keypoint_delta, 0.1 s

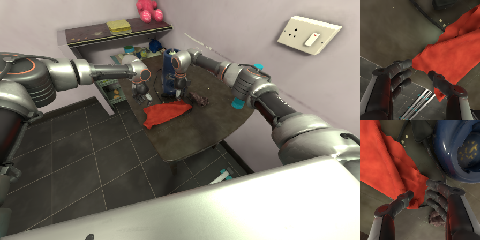R 4 532 583, 0 100 0, 34 0 94, 26, tips 0 -22 145, 23 21 147, 0 22 146, -23 21 146. L -212 524 524, 0 100 0, 87 0 -49, 34, tips 0 26 145, 23 -25 147, 0 -25 147, -23 -25 147. Base. Head -12 53. Camera 597, 0 80 60, 100 0 0

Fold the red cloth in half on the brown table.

R501512512496500508504500492t500506498i500496499m500497499r500497499 L500500500496500502504500498t500500500i500500500m500501500r500500500 B500500500
